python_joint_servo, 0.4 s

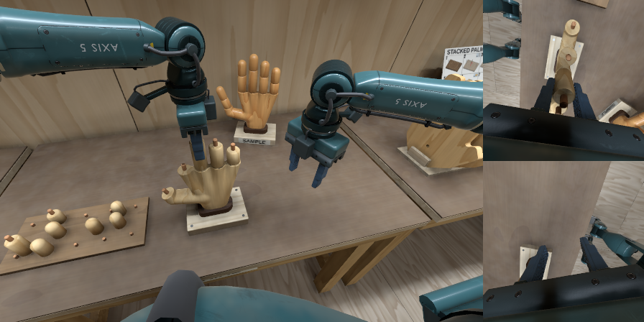R joints 90 59 -88 118 -89 92 -57, 399 -240 202, 0 0 -100, -91 -42 0, 56. L joints 111 8 -107 79 -67 81 155, 478 -14 256, 0 0 -100, 100 -1 0, 31. Torso joints 475. Base. Camera 109 -20 557, 70 -17 -69, -24 -97 0
right.servo_j([1.570, 1.034, -1.536, 2.053, -1.553, 1.600, -0.990])
right.gripper.move(0.056)
left.servo_j([1.935, 0.133, -1.875, 1.378, -1.162, 1.406, 2.712])
left.gripper.move(0.031)
torso.move(0.475)
base.move(0.000, 0.000, 0.000)

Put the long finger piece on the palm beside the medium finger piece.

left.servo_j([1.935, 0.133, -1.876, 1.379, -1.163, 1.405, 2.713])
left.gripper.move(0.043)
